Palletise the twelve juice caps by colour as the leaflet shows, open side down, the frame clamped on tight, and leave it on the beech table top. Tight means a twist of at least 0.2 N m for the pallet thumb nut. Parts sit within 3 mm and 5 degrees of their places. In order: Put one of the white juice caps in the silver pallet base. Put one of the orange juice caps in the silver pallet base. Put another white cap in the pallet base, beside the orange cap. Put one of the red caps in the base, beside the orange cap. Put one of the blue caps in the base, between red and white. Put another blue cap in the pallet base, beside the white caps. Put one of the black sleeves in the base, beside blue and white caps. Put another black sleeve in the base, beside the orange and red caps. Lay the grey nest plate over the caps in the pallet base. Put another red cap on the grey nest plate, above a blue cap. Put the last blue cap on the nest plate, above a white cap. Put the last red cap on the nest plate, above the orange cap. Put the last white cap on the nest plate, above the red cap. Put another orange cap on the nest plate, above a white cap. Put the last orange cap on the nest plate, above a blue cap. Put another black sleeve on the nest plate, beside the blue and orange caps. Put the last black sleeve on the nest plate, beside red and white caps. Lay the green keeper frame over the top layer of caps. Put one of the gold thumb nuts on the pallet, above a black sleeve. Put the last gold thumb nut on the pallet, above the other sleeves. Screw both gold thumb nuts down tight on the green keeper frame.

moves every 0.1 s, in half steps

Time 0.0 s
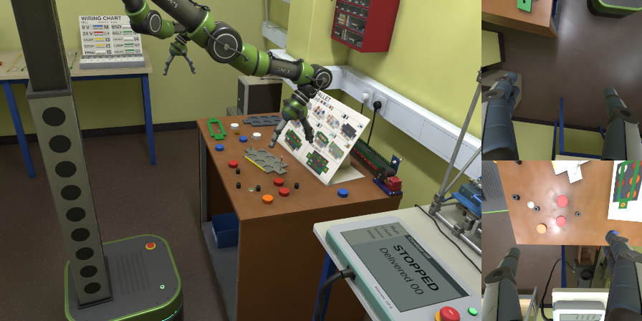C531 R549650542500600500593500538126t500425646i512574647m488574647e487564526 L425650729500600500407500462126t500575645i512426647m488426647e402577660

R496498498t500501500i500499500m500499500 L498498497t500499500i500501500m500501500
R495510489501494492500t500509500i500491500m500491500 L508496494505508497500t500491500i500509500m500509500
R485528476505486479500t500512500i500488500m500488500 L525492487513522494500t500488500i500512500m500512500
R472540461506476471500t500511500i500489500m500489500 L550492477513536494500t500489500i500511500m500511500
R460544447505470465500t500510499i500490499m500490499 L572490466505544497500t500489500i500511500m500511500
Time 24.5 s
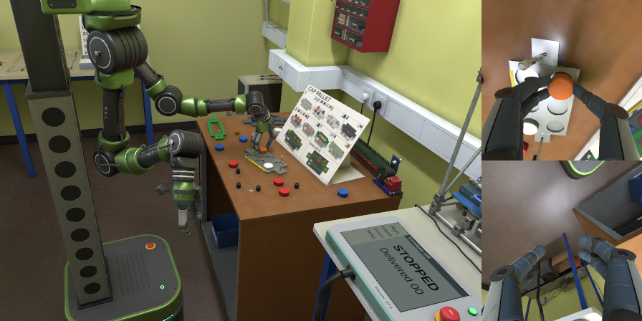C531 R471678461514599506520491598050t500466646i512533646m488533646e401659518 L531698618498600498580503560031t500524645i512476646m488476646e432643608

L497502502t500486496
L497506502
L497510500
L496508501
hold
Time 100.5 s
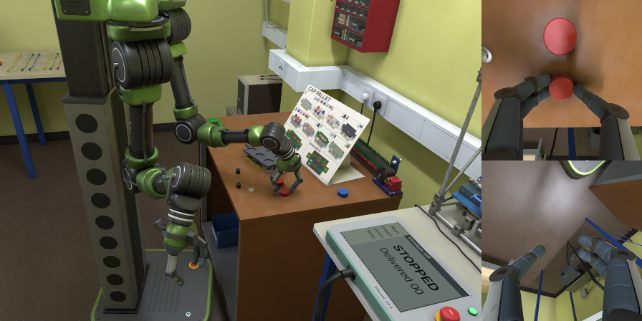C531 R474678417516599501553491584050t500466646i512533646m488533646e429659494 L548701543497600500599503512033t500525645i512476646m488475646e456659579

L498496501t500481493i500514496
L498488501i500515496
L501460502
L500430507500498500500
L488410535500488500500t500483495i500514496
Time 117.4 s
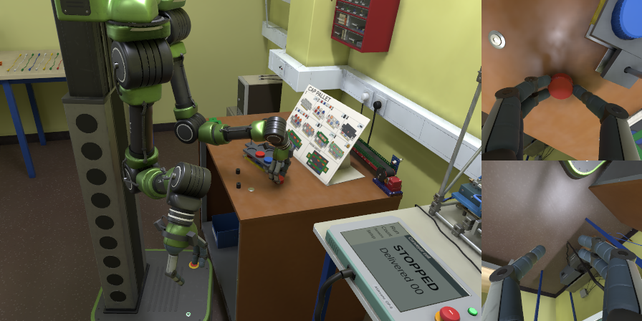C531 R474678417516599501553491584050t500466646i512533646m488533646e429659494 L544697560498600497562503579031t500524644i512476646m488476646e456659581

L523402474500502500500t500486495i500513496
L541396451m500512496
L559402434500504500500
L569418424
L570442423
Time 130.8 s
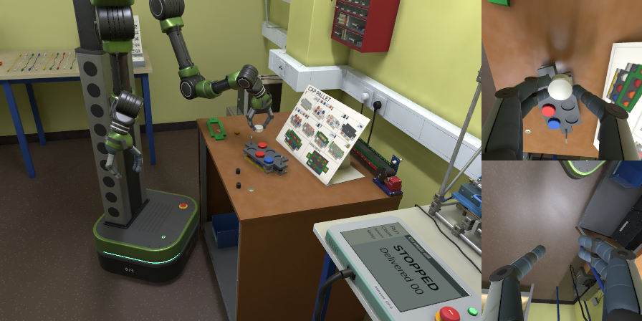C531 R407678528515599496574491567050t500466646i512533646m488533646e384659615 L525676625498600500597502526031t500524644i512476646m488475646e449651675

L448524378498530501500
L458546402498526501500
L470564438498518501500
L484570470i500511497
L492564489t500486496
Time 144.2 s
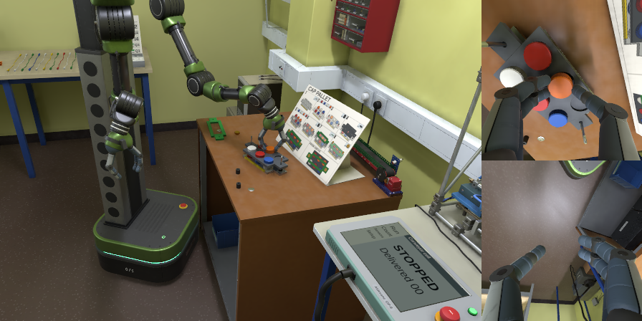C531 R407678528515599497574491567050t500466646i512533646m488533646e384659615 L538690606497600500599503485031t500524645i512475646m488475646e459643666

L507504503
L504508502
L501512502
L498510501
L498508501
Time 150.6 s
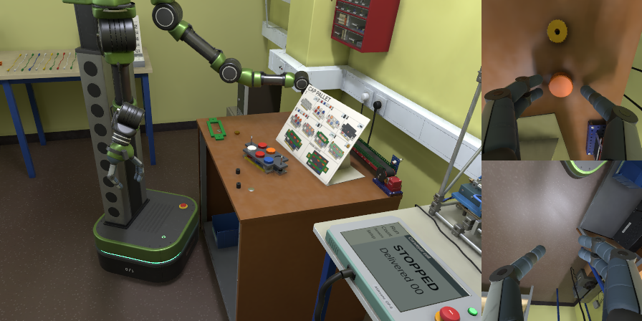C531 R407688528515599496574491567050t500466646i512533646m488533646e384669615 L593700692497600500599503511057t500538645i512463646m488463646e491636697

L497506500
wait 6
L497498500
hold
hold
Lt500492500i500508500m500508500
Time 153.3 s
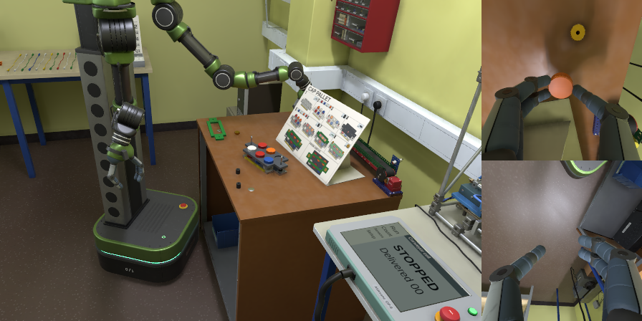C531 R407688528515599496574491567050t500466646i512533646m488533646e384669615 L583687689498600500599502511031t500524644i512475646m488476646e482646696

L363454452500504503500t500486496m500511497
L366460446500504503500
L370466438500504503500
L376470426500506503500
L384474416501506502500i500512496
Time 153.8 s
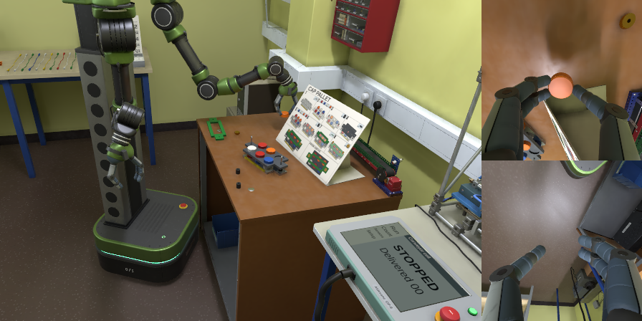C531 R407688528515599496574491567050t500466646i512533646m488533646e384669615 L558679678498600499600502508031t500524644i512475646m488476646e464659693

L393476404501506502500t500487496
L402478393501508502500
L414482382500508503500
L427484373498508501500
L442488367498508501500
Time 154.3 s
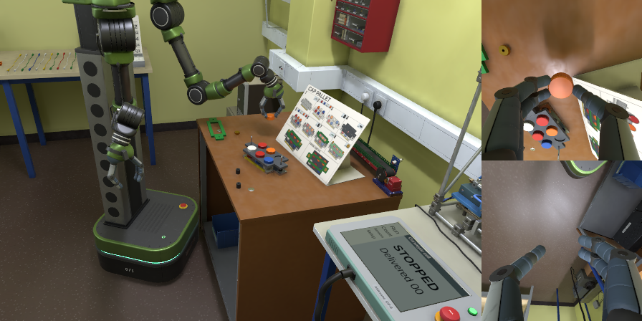C531 R407688528515599496574491567050t500466646i512533646m488533646e384669615 L540675657497600500600503503031t500524644i512475646m488476646e455662686

L456492362498508501500
L473496358498510501500
L487502354500510500500
L503504353500510500500
L513508353500512500500
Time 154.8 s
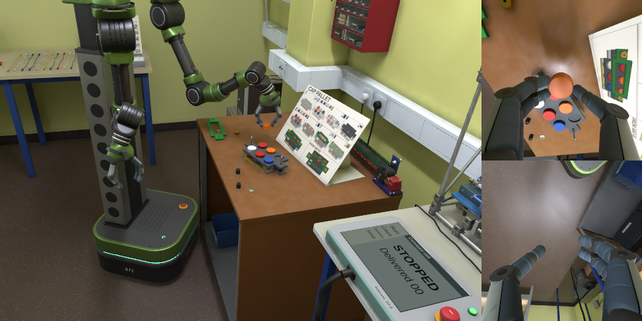C531 R407688528515599496574491567050t500466646i512533646m488533646e384669615 L535675630497600500600503497031t500524644i512475646m488476646e457658675

L526510357498512501500
L535514360497512500500
L546518367497512500500
L553522374499512498500
L550534398499512498500
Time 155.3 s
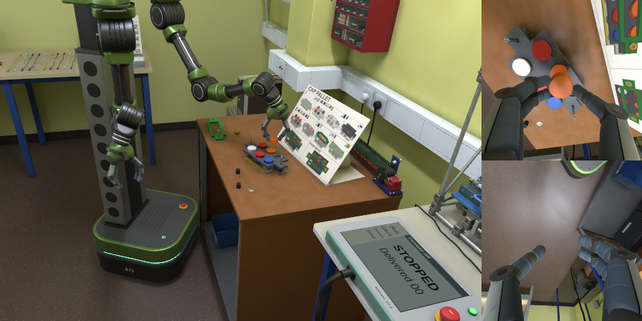C531 R407688528515599496574491567050t500466646i512533646m488533646e384669615 L542678603496600501599504489031t500524644i512475646m488476646e465647660

L536548430
L521558463
L508558487
L502546499
L500530503
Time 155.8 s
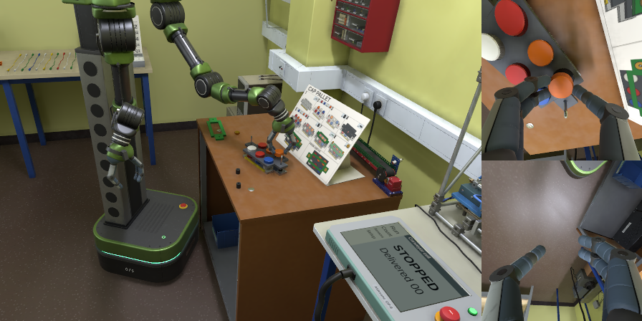C531 R407688528515599497574491567050t500466646i512533646m488533646e384669615 L547688593497600501599504485031t500524644i512475646m488476646e469641655

L500514503
hold
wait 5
L500498503
hold
hold
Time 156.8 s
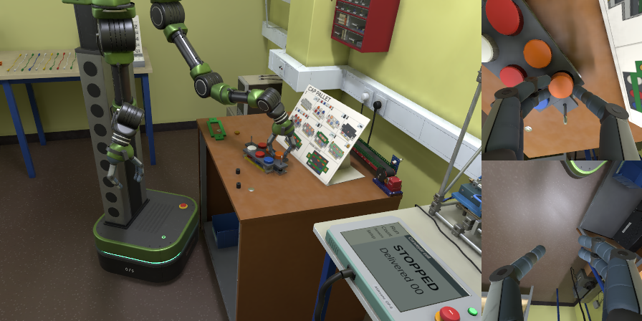C531 R407688528515599497574491567050t500466646i512533646m488533646e384669615 L547690594497600501599503485031t500524644i512475646m488476646e468641655

L502500503
L505502504500500503500
L505506504
L503510505
L501510504
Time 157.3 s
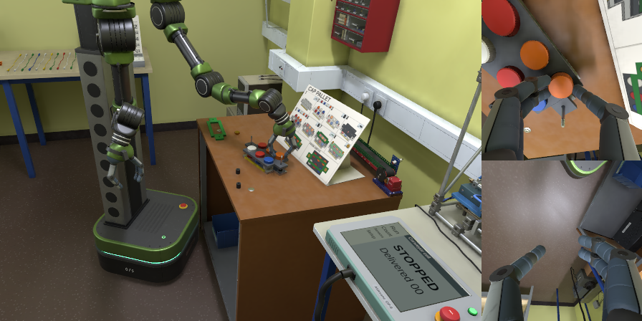C531 R407688528515599497574491567050t500466646i512533646m488533646e384669615 L548691594496600501599504485031t500524644i512475646m488476646e469640655

L500508503
hold
hold
hold
hold
Lt500489497i500510497m500509497
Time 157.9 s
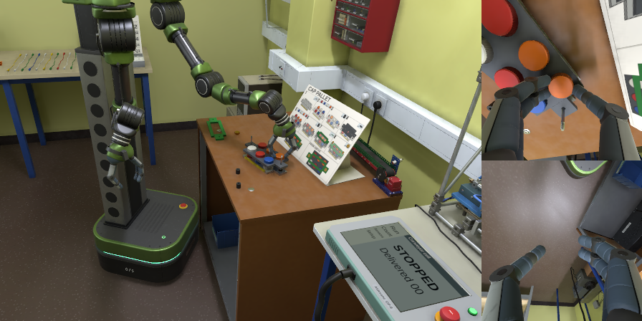C531 R407688528515599497574491567050t500466646i512533646m488533646e384669615 L548692594496600501599504485031t500524644i512475646m488476646e469640655

L500496500t500496499i500503499m500503499
L500494500t500501500i500499500m500499500
L500490500t500502500i500498500m500498500
L498482501t500503500i500497500m500497500
L498472501t500504500i500496500m500496500
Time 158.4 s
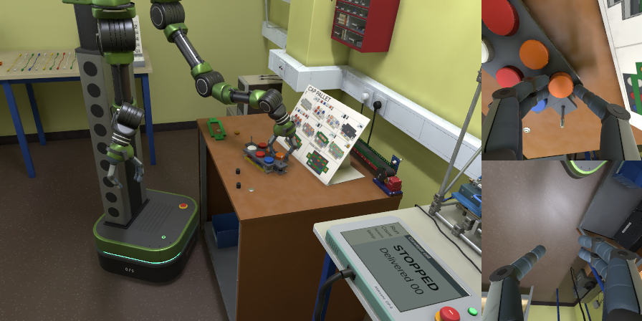C531 R407688528515599497574491567050t500466646i512533646m488533646e384669615 L548691594496600501599504485038t500527645i512472646m488473646e470640655

L497450502500502500500t500505500i500496500m500495500
L488434501500504500500
L457440491500512500500
L422458480501520502500t500501500
L398484460500526503500t500501501
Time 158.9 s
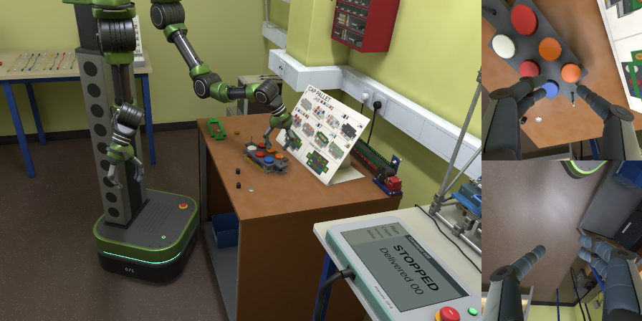C531 R407688528515599497574491567050t500466646i512533646m488533646e384669615 L541681592496600501598504479046t500532645i512469646m488469646e467642655

L391502440501528504500
L396512422501528504500
L401516409502526503500
L410518397501526502500
L415518391500526503500
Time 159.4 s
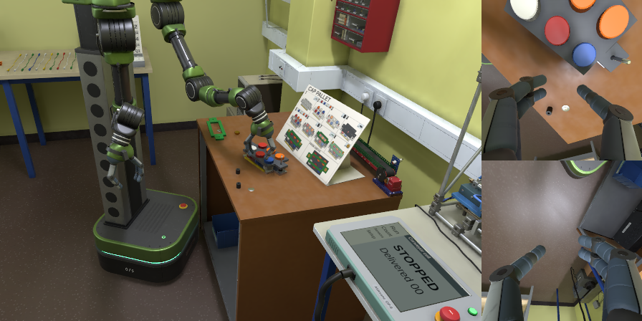C531 R407688528515599497574491567050t500466646i512533646m488533646e384669615 L522684575494600503592507462047t500533646i512469646m488469646e459644650

L422520386500526503500
L427524387500524503500
L437528398500522503500
L445530412500518503500
L455532434498514501500
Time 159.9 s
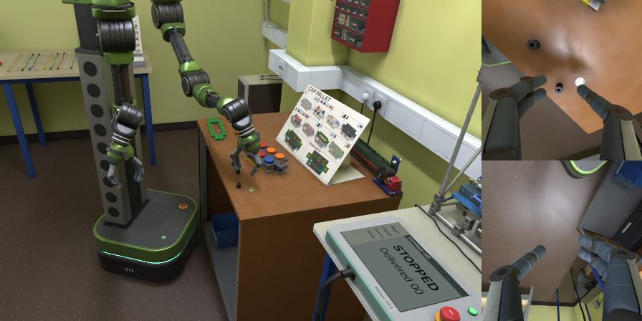C531 R407688528515599497574491567050t500466646i512533646m488533646e384669615 L510689555493600505585509448047t500533646i512469646m488469646e456634638

L464530452498510501500
L475522471
L486512488500504500500
hold
hold
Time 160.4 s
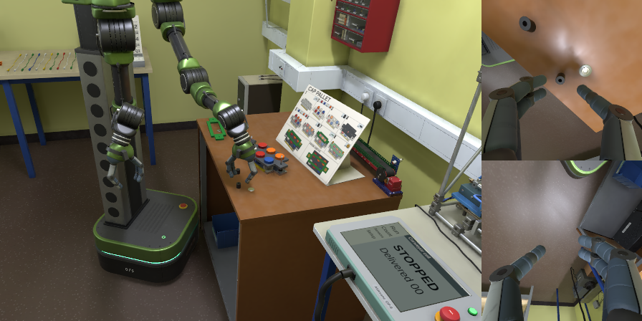C531 R407688528515599497574491567050t500466646i512533646m488533646e384669615 L506693550492600505583509445047t500533646i512469646m488469646e455629633

hold
hold
L498516504t500495500i500504500m500504500
L496536505499500498500
L496550505t500495500i500505500m500504500
L496552505t500499499i500501500m500500501
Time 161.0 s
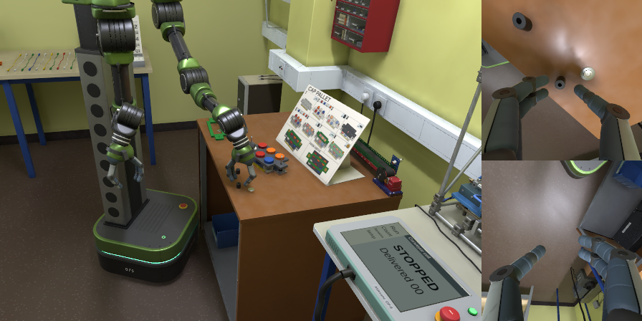C531 R407688528515599497574491567050t500466646i512533646m488533646e384669615 L506698550493600505583509445038t500528646i512473646m488472646e455630633

L497536502t500494498i500504499m500504499
L497520502t500499500i500502500m500503500
Lt500496500i500502500
Lt500493498i500506499m500506499
Lt500501500i500500501m500500501
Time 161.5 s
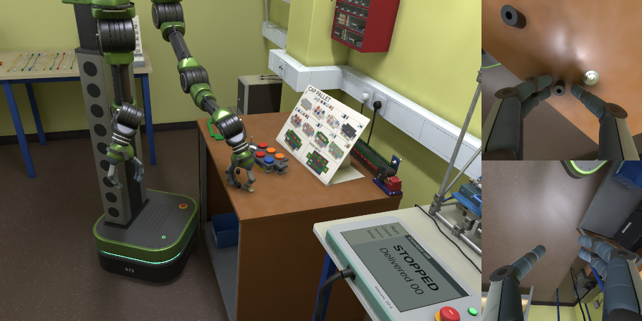C531 R407688528515599497574491567050t500466646i512533646m488533646e384669615 L505702551493600505583508445027t500521644i512477646m488477646e455629633

hold
Lt500500502i500502501m500503501
Lt500490501i500512500m500512500
hold
Lt500497499i500504499m500504499
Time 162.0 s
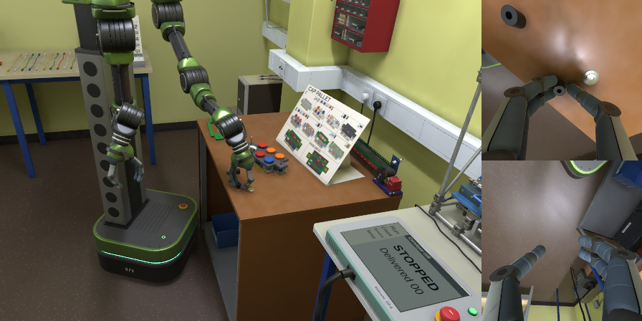C531 R407688528515599497574491567050t500466646i512533646m488533646e384669615 L505702551493600505583508445013t500516646i512486647m488486647e455629633

Lt500490496i500509497m500509497
Lt500488495i500510496m500510496
Lt500484494i500513496m500513496
L498494504t500484493i500513495m500514494
L498486504t500486494i500512495m500513495
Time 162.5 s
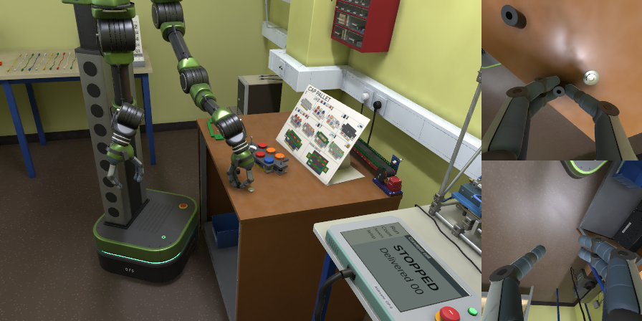C531 R407688528515599497574491567050t500466646i512533646m488533646e384669615 L505702551493600505583508445007t500512644i512489646m488488646e455629633

L498464504t500488495i500511495m500512495
L503440505t500489496i500510496m500511496
L520418518500494500500t500490496m500510496
L543410533500488500500i500509497
L567414553500480500500t500490496i500508497m500509497
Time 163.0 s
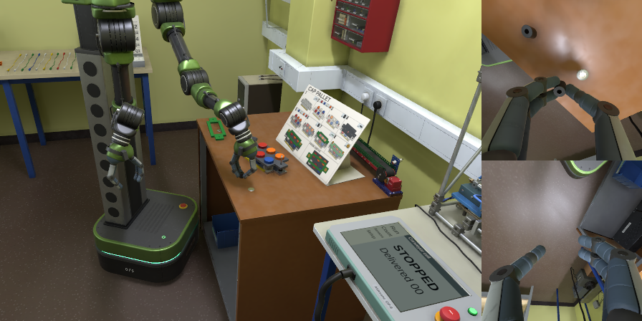C531 R407688528515599497574491567050t500466646i512533646m488533646e384669615 L509690553493600504585508448007t500513644i512489646m488488646e455632635

L586424566500478500500t500491496
L598434575500476500500m500508497
L603442579500476500500t500492497i500507497
L607450581500476500500
L607456581500476500500
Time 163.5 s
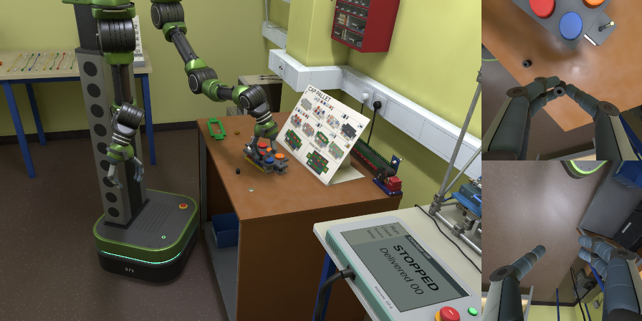C531 R407688528515599497574491567050t500466646i512533646m488533646e384669615 L528678567492600503592508462007t500513644i512489646m488488646e463632640

L607464578500476500500
L604474574500478500500
L588492562500480500500
L570510551502484499500
L545526532
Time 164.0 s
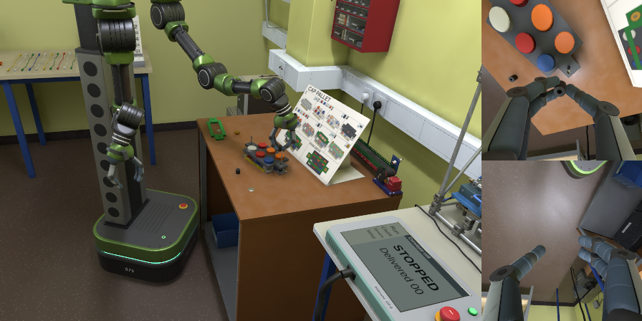C531 R407688528515599497574491567050t500466646i512533646m488533646e384669615 L546676579492600502596508475007t500513644i512489646m488488646e473627644

L526534519502494499500
L509528509
hold
hold
Lt500493498
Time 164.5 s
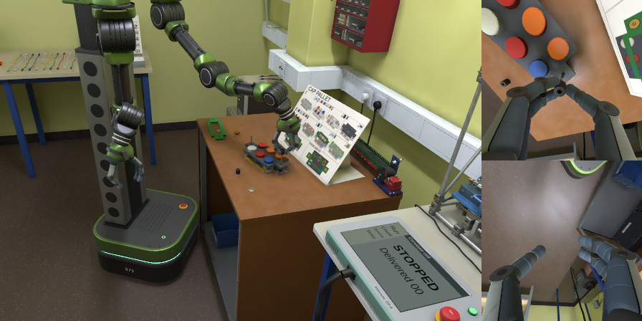C531 R407688528515599497574491567050t500466646i512533646m488533646e384669615 L548680580492600502597508477007t500513644i512489646m488488646e475626645

hold
Lt500492497i500506498
Lt500492497m500507497
L499502506496500501500
L499504508
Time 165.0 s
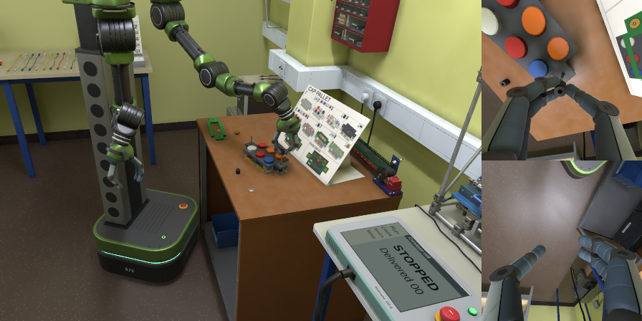C531 R407688528515599497574491567050t500466646i512533646m488533646e384669615 L548680581492600502597508476008t500513645i512489646m488489646e475626645

L500508510t500493497i500505498m500506498
L500510507
L499512506498500501500
L500512503
hold
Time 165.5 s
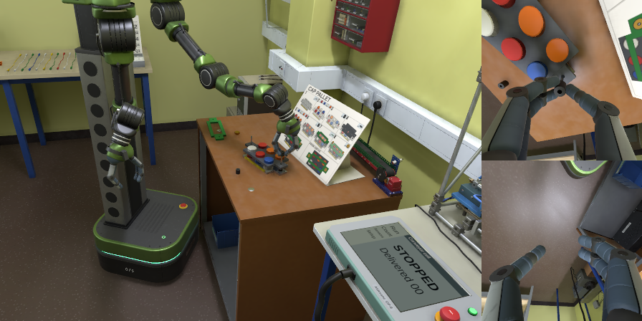C531 R407688528515599497574491567050t500466646i512533646m488533646e384669615 L548683581491600500597509476008t500513644i512489646m488488646e475627646

hold
hold
hold
L497502502499500498500
L497506502
L497514502
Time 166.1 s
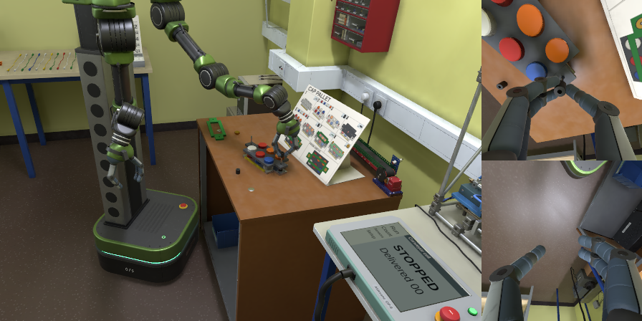C531 R407688528515599497574491567050t500466646i512533646m488533646e384669615 L548684581492600500597508476008t500513644i512489646m488488646e474628646

L500520503499500498500
L500534503
L499544506
L499542506
L499532506
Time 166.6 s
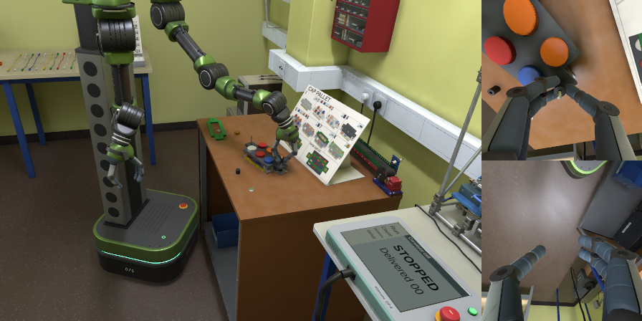C531 R407688528515599497574491567050t500466646i512533646m488533646e384669615 L548691581492600500597508476008t500513644i512489646m488488646e474628647

hold
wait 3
L498500504
hold
Lt500495498i500504499m500506498
Lt500498499i500501499m500502499
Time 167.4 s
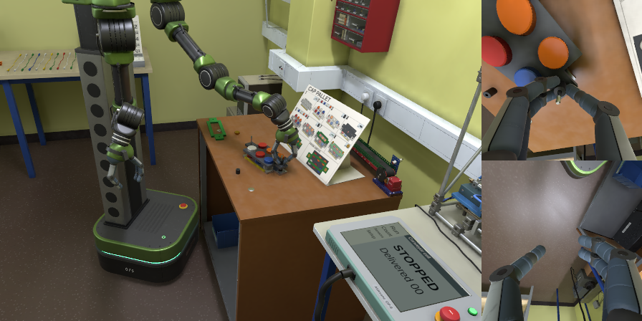C531 R407688528515599497574491567050t500466646i512533646m488533646e384669615 L548693581492600499597507476008t500514644i512488646m488488646e474628647

L498496504t500501500i500499500m500499500
L498494504t500502500i500498500m500498500
L498492504t500503500i500497500m500497500
L498482504t500504500i500495500m500496500
L500472503t500509501i500490501m500489500
L498450501t500507501m500491500
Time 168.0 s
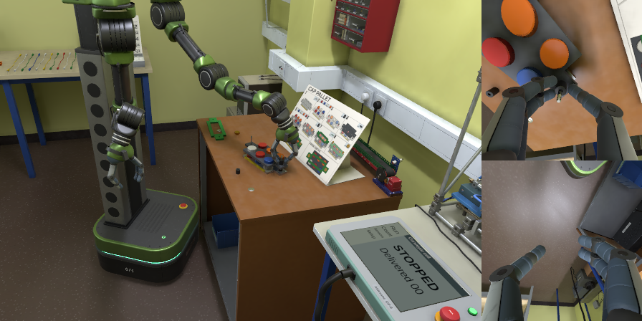C531 R407688528515599497574491567050t500466646i512533646m488533646e384669615 L548691582492600500597507476020t500519645i512483646m488482647e474629647

L494432499
L473426490500502500500t500502500i500497500
L444434481500506500500
L412460466501510502500t500501500
L391486457503512500500
